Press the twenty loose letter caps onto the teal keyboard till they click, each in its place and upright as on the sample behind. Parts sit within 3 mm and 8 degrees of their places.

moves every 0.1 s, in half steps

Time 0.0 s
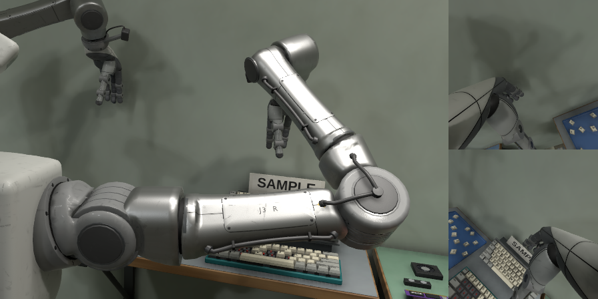C510 R532537486500600500506500600104t509490633i525612635m507613635r489613631e556544399 L425517525500600500494500400104t509510633i525388635m506387635r489387631e341493485

R497498497 L497498497
R497494497 L497494497
R497482497e500482500 L497482497e504486501
R499466499e500466500 L497466497e503468503
R497452497e500454500 L497452497e504456501
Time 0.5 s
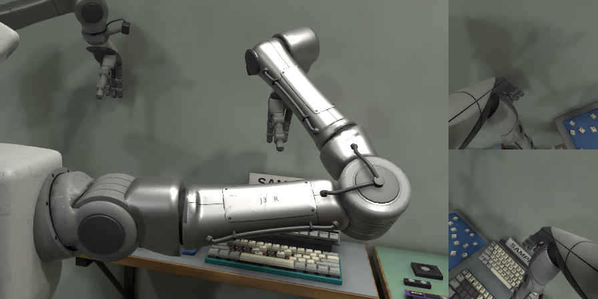C510 R532532486500600500506500600104t509490633i525612635m507613635r489613631e556540399 L425512525500600500494500400104t509510633i525388635m506387635r489387631e341490485

R497444497e499446501 L497444497e507454499
R497444497e499448501 L497446497e507456499
R497450497e500452500 L497450497e506458500
R497458497e500458500 L497458497e504460501
R499458499e500458500 L499458499e504460501
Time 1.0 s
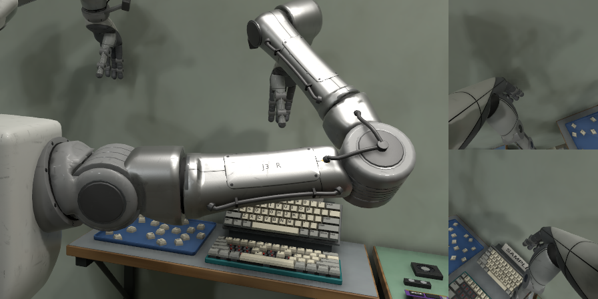C510 R532519486500600500506500600104t509490633i525612635m507613635r489613631e556527399 L425499525500600500494500400104t509510633i525388635m506387635r489387631e342477485

R497456497e500456500 L497458497e504460501
R497456497e500458500 L497460497e503462503
R497460497e500462500 L496462499e501462504
R497472497e503474500 L496472499e500468506
L497486497
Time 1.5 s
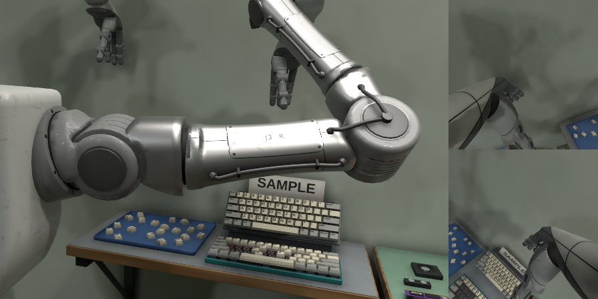C510 R532510486500600500506500600104t509490633i525612635m507613635r489613631e556518399 L425491525500600500494500400104t509510633i525388635m506387635r489387631e341467485

hold
hold
hold
hold
B499501500
R497496497 B493505500
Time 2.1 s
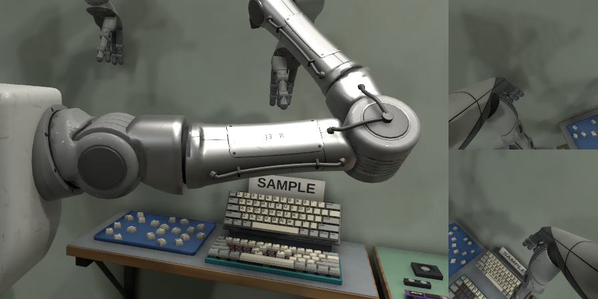C510 R532510486500600500506500600104t509490633i525612635m507613635r489613631e556517399 L425491525500600500494500400104t509510633i525388635m506387635r489387631e341466485

B481513500
B468522500
B460528500
B457530500
B461528500
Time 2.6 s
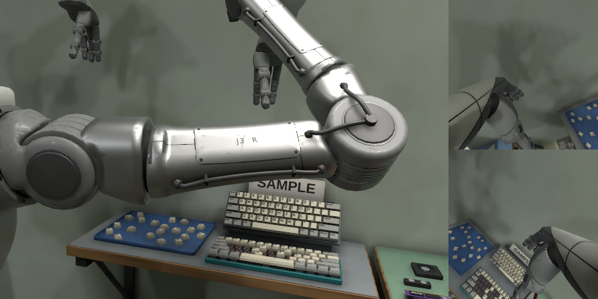C510 R518509469500600500506500600104t509490633i525612635m507613635r489613631e544517383 L412490508500600500494500400104t509510633i525388635m506387635r489387631e328466469

B470521500
B483512500
hold
hold
hold
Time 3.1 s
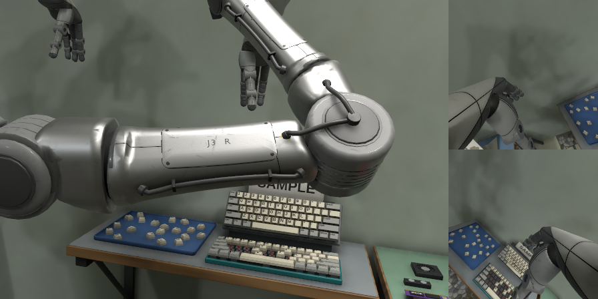C510 R513511463500600500506500600104t509490633i525612635m507613635r489613631e537517375 L407491502500600500494500400104t509510633i525388635m506387635r489387631e323467461

hold
hold
hold
hold
hold
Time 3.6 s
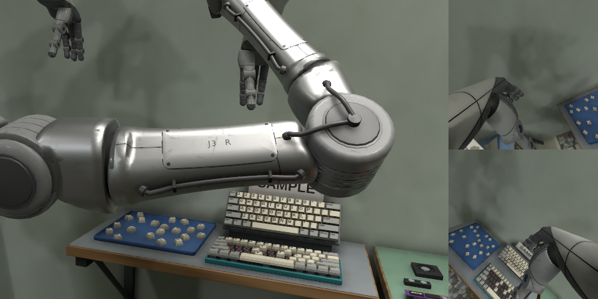C510 R513510462500600500506500600104t509490633i525612635m507613635r489613631e537517375 L406490501500600500494500400104t509510633i525388635m506387635r489387631e322466461

hold
hold
hold
Ri499500500m500493500r500498500
Ri496500500m499472494r499479500
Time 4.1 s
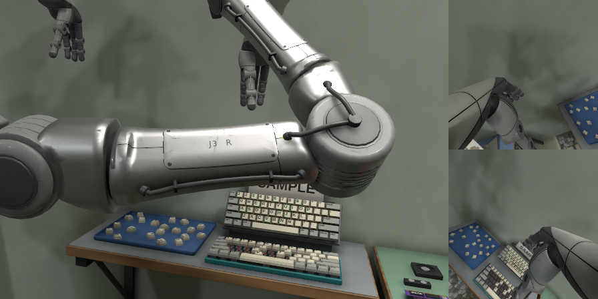C510 R513510462500600500506500600104t509490633i525612635m507611635r489613631e537517375 L406491501500600500494500400104t509510633i525388635m506387635r489387631e322466461

Ri493500500m499447474r499445485
Ri493500499m500447452r500439458
Rm501469459r501460444
Ri498502499m501490475r502487459
R497498497
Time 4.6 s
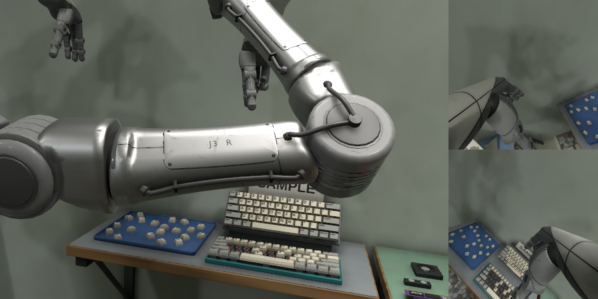C510 R513510462500600500506500600072t509490633i516608635m506548585r489544576e537517375 L406491501500600500494500400104t509510633i525388635m506387635r489387631e323466461

Rm500499495
Rm500500498r500500499
R501502499
R507514501501502501500e501512496
R517532506500504503500e501516487
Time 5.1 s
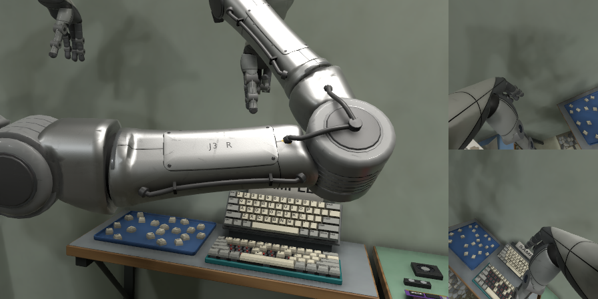C510 R514513463499600500507500600072t509490633i516609635m506547581r489543572e537519375 L406491501500600500494500400104t509510633i525388635m506387635r489387631e322466461

R530550507500506506500e503530480
R544564507501508504500e503538472
R554576500501510504500e501542462
R562588492500512503500e499546448
R566590482501514501500e496544442
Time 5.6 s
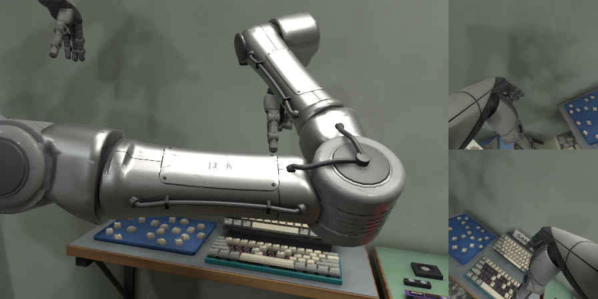C510 R528533463494600500515501599072t509490633i516609635m506547581r489543572e538529366 L406491501500600500494500400104t509510633i525388635m506387635r489387631e322466461

R571588472501516499500e493538434
R572584459500516497500e490532428
R569574453499516493500e489524435
R559562452499514493500e487516439
R547548456499512493500e489508452
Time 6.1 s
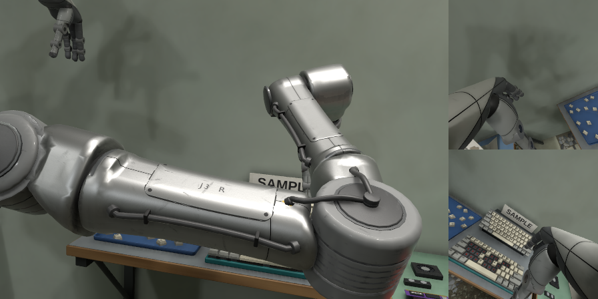C510 R547553453497600501529500596072t509490633i516609635m506547581r489543572e535537348 L406491501500600500494500400104t509510633i525388635m506387635r489387631e322466461

R535532465499508493500e492502466
R520516477499504496500e494500477
R507504490e499496493
R499500496
hold
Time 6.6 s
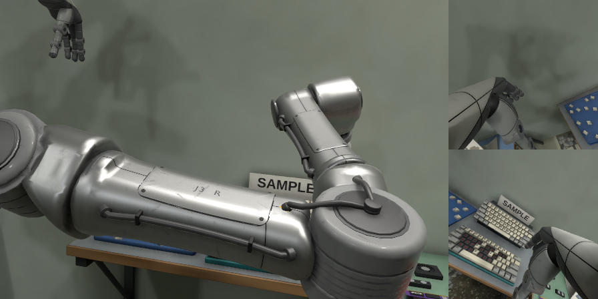C510 R551557449500600500532500595072t509490633i516609635m506547581r489543572e533538342 L406491501500600500494500400104t509510633i525388635m506387635r489387631e322467461

hold
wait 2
R497496497
R496494496
hold
hold
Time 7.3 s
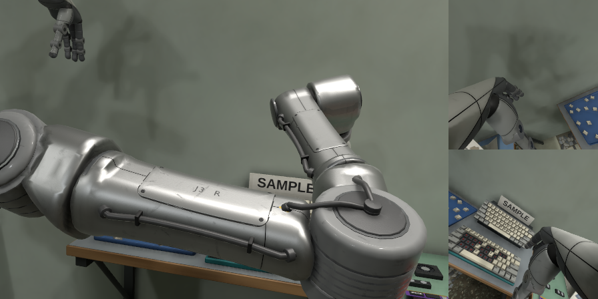C510 R551556448500600500532500595072t509490633i516609635m506547581r489543572e533538342 L406491501500600500494500400104t509510633i525388635m506387635r489387631e322467461

R499506504t500503501i500501500
R501518513t501506501i500497500
R503532525t501509500i500493500
R506544534t502510500i500491500
R508554540t502510500i500491500
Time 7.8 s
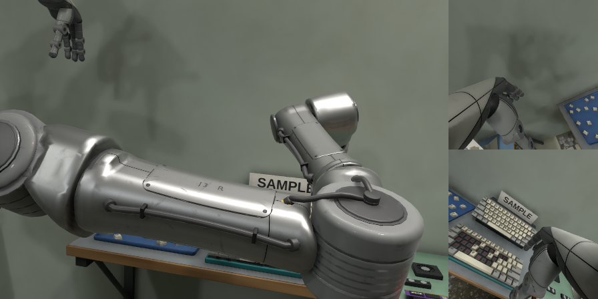C510 R552565455500600499531501595056t511501634i516600635m506547581r489543572e534537345 L406491501500600500494500400104t509510633i525388635m506387635r489387631e322467461

R508558542t502510500i500491500
R508560542t502510500i500490500
R507556538t502510500i500490500
R506546528t502510500i500489500
R503536517t502510500i500489500
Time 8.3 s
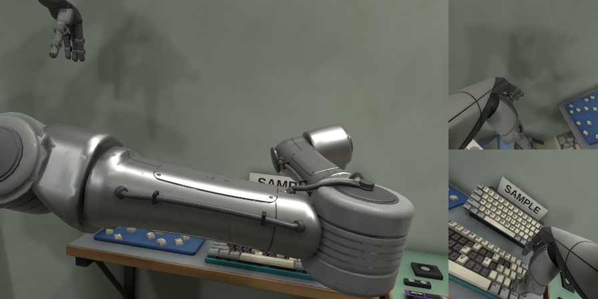C510 R555580465500600499531501595032t513517634i516584635m506547581r489543572e536537353 L406491501500600500494500400104t509510633i525388635m506387635r489387631e322466461

R500518506t501508500i500489500e501500507
R499504501t501507500i500489500
Rt501507500i500495500
R497498497t502508500i500495500
Rt500503500i500494499m500500499r500500499
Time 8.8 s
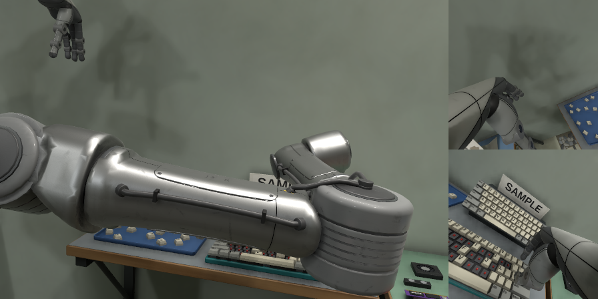C510 R555582466500600500532500595014t515529634i517572636m507547580r489543572e536537353 L406491501500600500494500400104t509510633i525388635m506387635r489387631e322467461

Rt501514496i502481495m500500497r500500497
R499496499t500501500i500499500m501500500r499500500
R493494501t500501500i500501500m500500501r500500501
R482490507500502500500t500510497i501492497m500500499r500500499
R463486514t500498501i499504501m500500501r500500501
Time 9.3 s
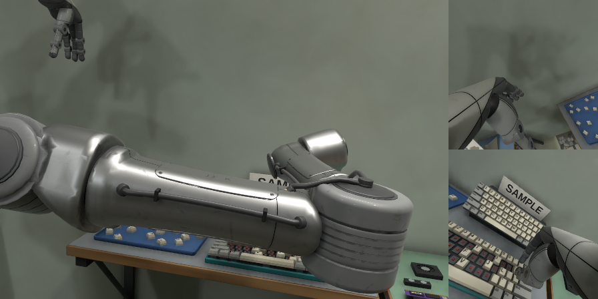C510 R552581467500600500532500595000t517539632i518559632m507547579r489543570e536537354 L406491501500600500494500400104t509510633i525388635m506387635r489387631e322467461

R443486525500502500500m500500501r500500501
R425486535500504500500
R409488542501504499500
R395490548501504499500
R388490552501506501500
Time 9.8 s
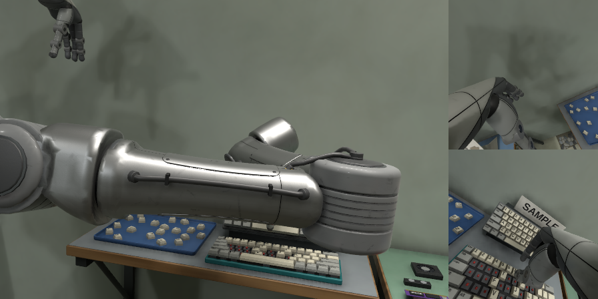C510 R530578478501600500536500593010t515532634i516569635m507547580r489543571e538532364 L406491501500600500494500400104t509510633i525388635m506387635r489387631e322467461

R385492555501506501500
R385494555501506501500e494542602
R388494555501504501500
R392496551501504501500
R400498547
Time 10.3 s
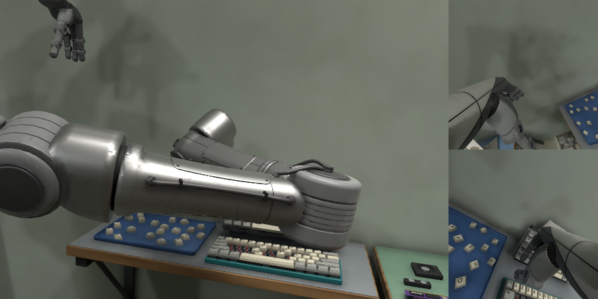C510 R501578493500600500541500591010t515532634i516569635m507547580r489543571e535541390 L406491501500600500494500400104t509510633i525388635m506387635r489387631e323466461

R415500540500502500500
R434502530500502500500
R455502520
R475502511501502501500
hold
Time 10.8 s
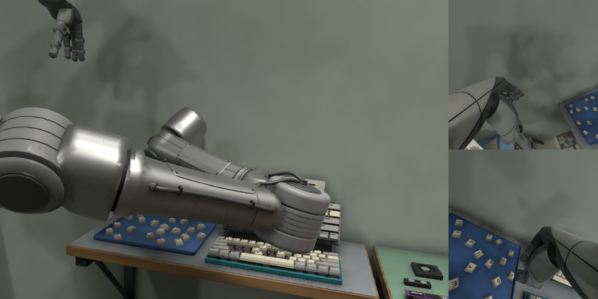C510 R488579499500600500543500590010t515532634i516569635m507547580r489543571e529550406 L406491501500600500494500400104t509510633i525388635m506387635r489387631e323466461

hold
R499498496
R497498497
R496496496500494500500t500498500i500503500
R493496490500486500500
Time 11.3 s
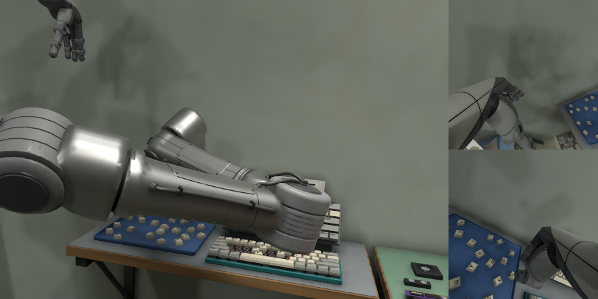C510 R488579499500600500540500592012t515531634i517570635m507547580r489543571e529550406 L406491501500600500494500400104t509510633i525388635m506387635r489387631e323466461

R489500483500472500500
R483508475500456500500
R479518467500446500500
R475526463500440500500
R473530465501438501500
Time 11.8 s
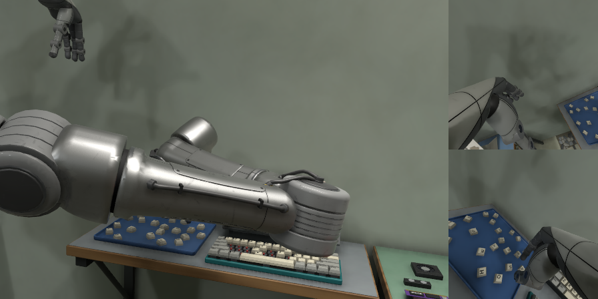C510 R483583492501600500496500600013t515530634i517572635m507547580r489543571e533546395 L406491501500600500494500400104t509510633i525388635m506387635r489387631e323466461

R476530467501440501500
R480530472500450503500
R484526479499464501500
R490518487500478500500
R496508493
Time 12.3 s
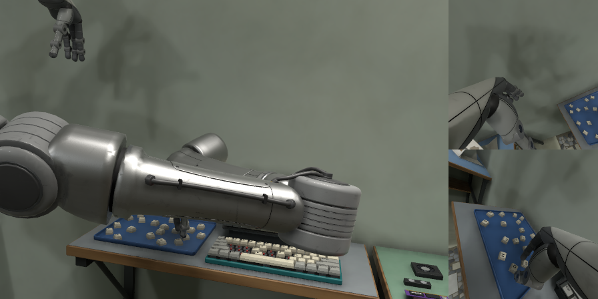C510 R479590487501600500463500593013t515530634i517572635m507547580r489543571e535543388 L406491501500600500494500400104t509510633i525388635m506387635r489387631e323466461

hold
hold
R496506499
R493516499
R494518497
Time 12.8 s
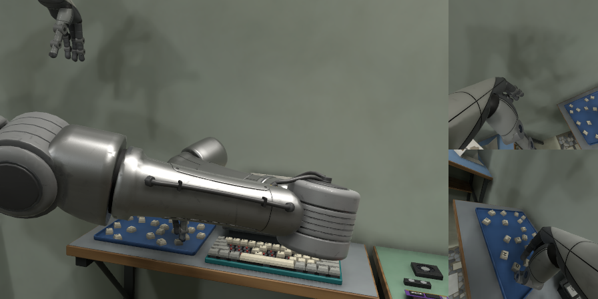C510 R479593486500600500463500593013t515530634i517572635m507547580r489543571e535545388 L406491501500600500494500400104t509510633i525388635m506387635r489387631e323466461

R496516496
R497512497
R499510499
hold
hold
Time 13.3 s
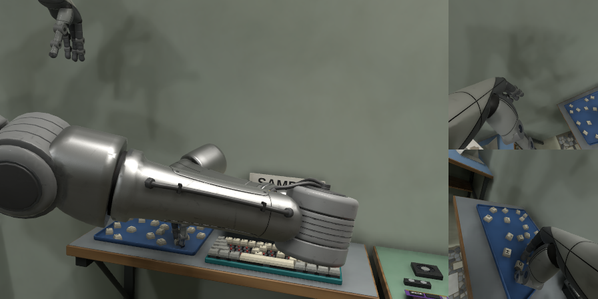C510 R479596486500600500463500593013t515530634i517572635m507547580r489543571e535547388 L406491501500600500494500400104t509510633i525388635m506387635r489387631e323466461

R497498497
hold
hold
R499500499
R499504499
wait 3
R499496499
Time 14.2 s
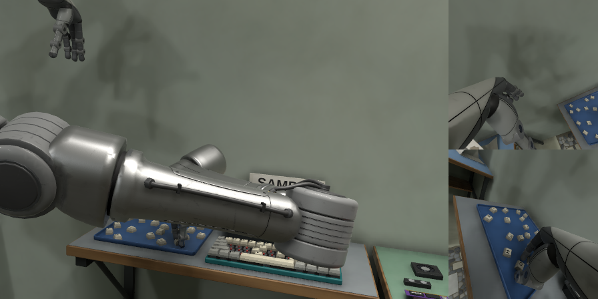C510 R479596486500600500463500593013t515530634i517571635m507547580r489543571e535548388 L406491501500600500494500400104t509510633i525388635m506387635r489387631e323466461

R497492497t500502500i499500500
R497492497t500503500i500499500
Rt500503500i500498500m500500498r500500498
R499500499t500501500i500499500m499500500r501500500
R499504499t500502500i500498500r501500500
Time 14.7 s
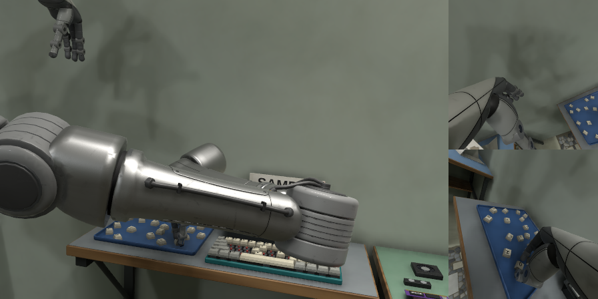C510 R478596486500600500463500593009t516533634i517570635m506547580r490543571e535547388 L406491501500600500494500400104t509510633i525388635m506387635r489387631e323466461

Rt500503499m500500499r500500499
Rt500502500i500498500m501500500r499500501
Rt500503500i500496500m500500501
Ri500495500r500500501
Ri500497500m499500500
Rt500502499i500497499m500500498r500500498
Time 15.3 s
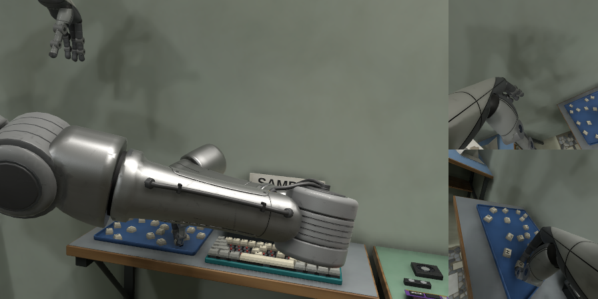C510 R478596486500600500463500593004t516536634i517566636m506547580r489543571e535547388 L406491501500600500494500400104t509510633i525388635m506387635r489387631e323466461

Rt500503499m500500497r500500497
Rm500500497
Rr500501498
R499496499m500500498
R499490499
R499484499
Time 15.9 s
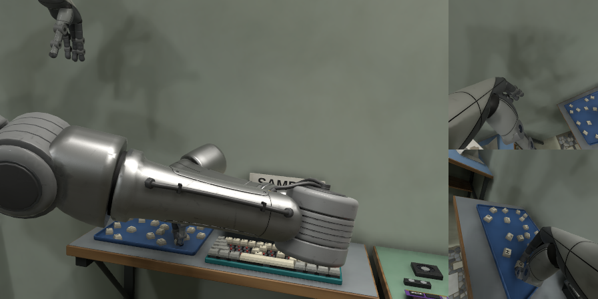C510 R479595486500600500463500593003t516537634i517565635m507547576r489544568e535547388 L406491501500600500494500400104t509510633i525388635m506387635r489387631e323466461

R497476497
R497472497
R499480499
hold
hold
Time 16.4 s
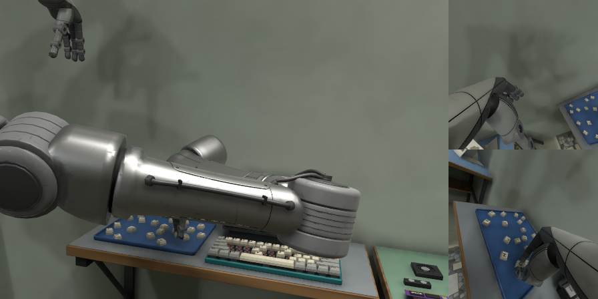C510 R479591486500600500463500593003t516537634i517565635m507547576r489544568e535544388 L406491501500600500494500400104t509510633i525388635m506387635r489387631e323466461

hold
R497496497
R503490497500502500500
R514478494500508500500
R534472489500518500500
R554472483500530500500
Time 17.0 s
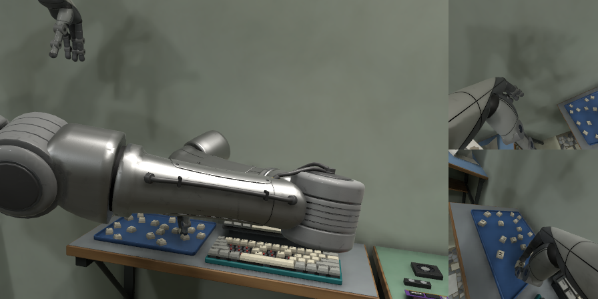C510 R482588486500600500469500595003t516537634i517565635m507547576r489544568e536540385 L406491501500600500494500400104t509510633i525388635m506387635r489387631e323466461

R574476477500540500500
R588480475500546500500
R602484472500548500500
R610488472499546499500
R616490469500540497500
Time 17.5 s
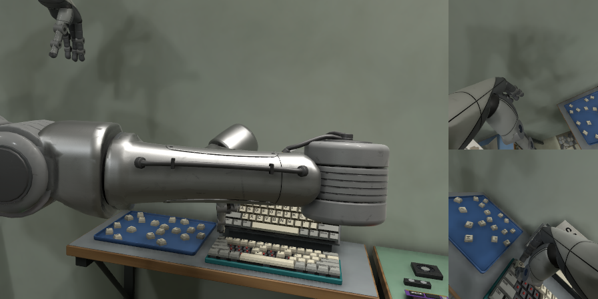C510 R507583479499600500509500600003t516537634i517565635m507547576r489544568e538526371 L406491501500600500494500400104t509510633i525388635m506387635r489387631e323466461

R616494469500530497500e497484452
R615500468500522497500
R608504469499516499500
R596508472499510499500
R583510476
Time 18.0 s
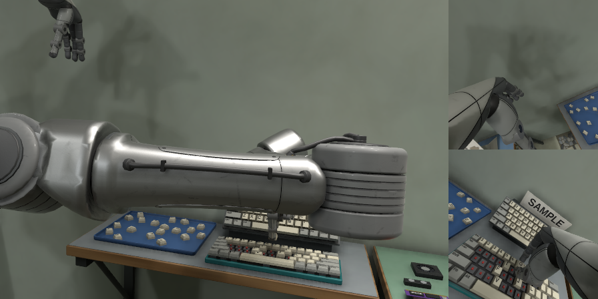C510 R536584472499600500527500596003t516537634i517565635m507547576r489544568e537527359 L406491501500600500494500400104t509510633i525388635m506387635r489387631e322466461

R564516482500502497500
R542520486
R524516490
R510508496
R500500497
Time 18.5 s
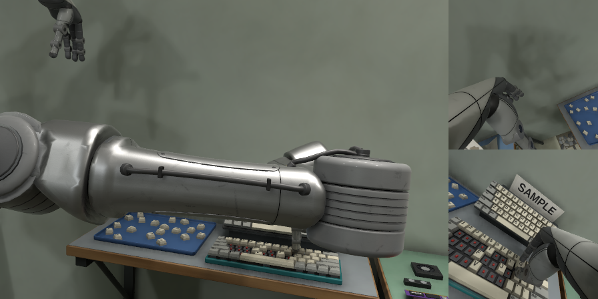C510 R547588470500600500528500596003t516537634i517565635m507547576r489544568e537530356 L406491501500600500494500400104t509510633i525388635m506387635r489387631e322466461

hold
hold
R497500497
R500504497
R500504497
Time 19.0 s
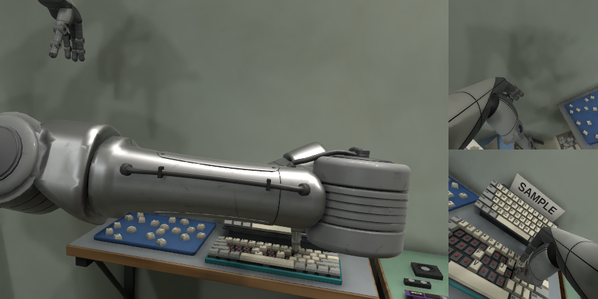C510 R547589469500600500528500596003t516537634i517565635m507547576r489544568e537530356 L406491501500600500494500400104t509510633i525388635m506387635r489387631e322466461

R499502499
Rt500501500i500499500
Rt500499500i500501500
R497496497
Rt500499500i500502500
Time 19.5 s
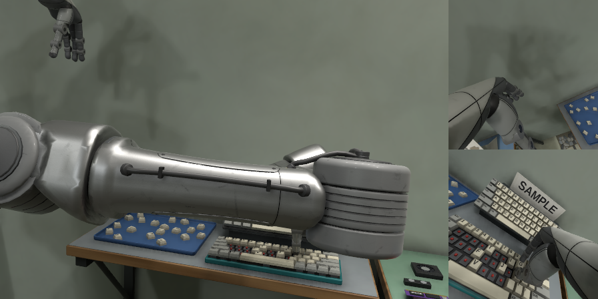C510 R547589470500600500528500596005t516536634i517566635m507547576r489544568e537530356 L406491501500600500494500400104t509510633i525388635m506387635r489387631e322466461

Rt500499500
Rt500498500i500502500
hold
R497496497
R496492496497500500500
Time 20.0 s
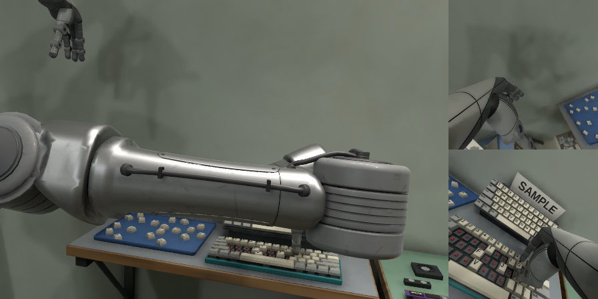C510 R547589469500600500528500596008t516534634i517568635m507547576r489544568e537530356 L406491501500600500494500400104t509510633i525388635m506387635r489387631e322466461

R496486493494500503500i499501500m500500502r500500501
R494486483492500503500t500499500r500499502
R492492475489500503500m500500502r500499503
R492498480i500501500m500500502
R493500490496500501500t500499500m500500502
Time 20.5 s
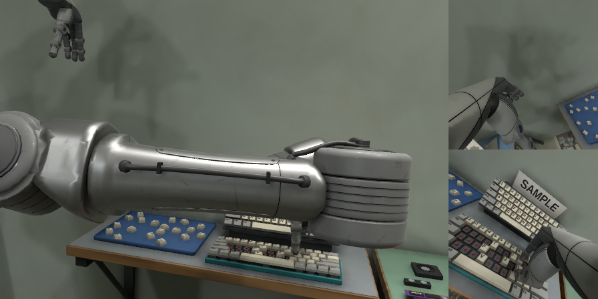C510 R546588466498600493528507596009t516533634i517569635m507547579r489543571e537527356 L406491501500600500494500400104t509510633i525388635m506387635r489387631e322466461

R497504494e501488504
R499504499m500500501
R499504499
R497506497
hold
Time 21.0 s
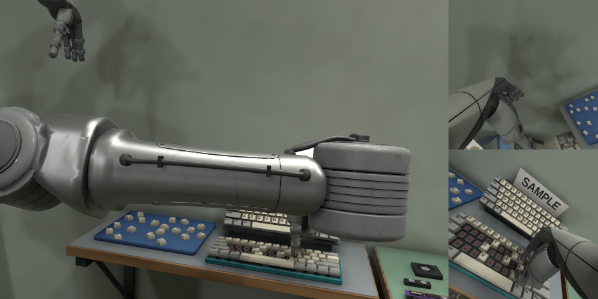C510 R546589466498600492528508596009t516532634i517569635m507547580r489543571e537526356 L406491501500600500494500400104t509510633i525388635m506387635r489387631e322466462

hold
hold
hold
R497492494508500497500i499500501
R494484494516500496500i499501501
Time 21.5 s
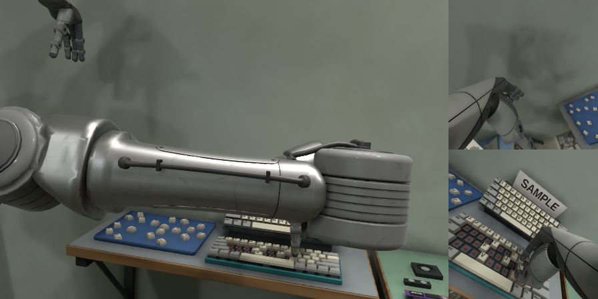C510 R546588465499600496528504596010t516532634i516570636m507547580r489543571e537527355 L406491502500600500494500400104t509510633i525388635m506387635r489387631e322466462

R487478499513500496500
R476478504
R459480516i500499499
R442482524
R425486532
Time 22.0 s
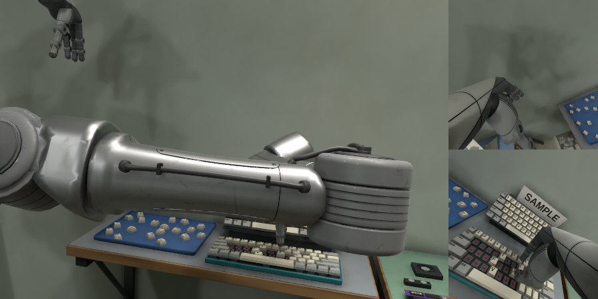C510 R536584470500600500528500596009t516532634i516569635m507547580r489543571e537529355 L406491501500600500494500400104t509510633i525388635m506387635r489387631e322466462

R412488537500502500500
R401490542
R395492548e504498578 Le504502501
R391496555501500501500e500558591 Le504502501
R384498562e493596606
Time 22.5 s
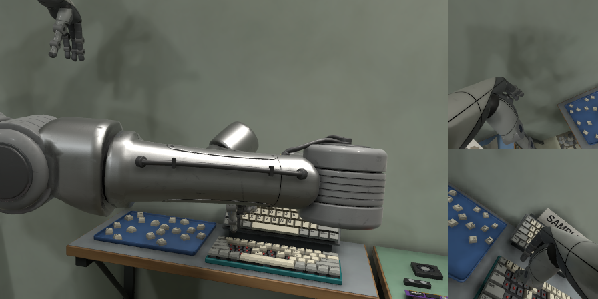C510 R509583483500600500530500595009t516532634i516569635m507547580r489543571e538529374 L406491501500600500494500400104t509510633i525388635m506387635r489387631e322466462

R381500568501500501500e479606623
R380500572e463596636
R381502571
R387506571500500500500
R398508568
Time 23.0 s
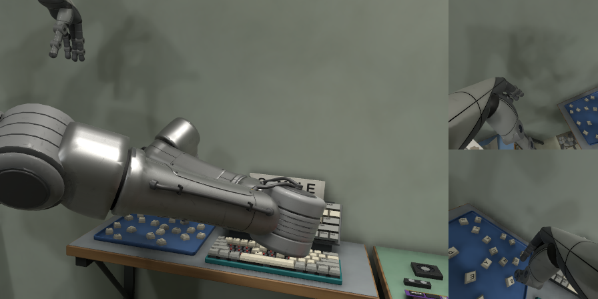C510 R479585502500600499531501595009t516532634i516569635m507547580r489543571e528552407 L406491501500600500494500400104t509510633i525388635m506387635r489387631e322466462

R408510564501502501500
R422512552
R435514542
R455518531
R469518520
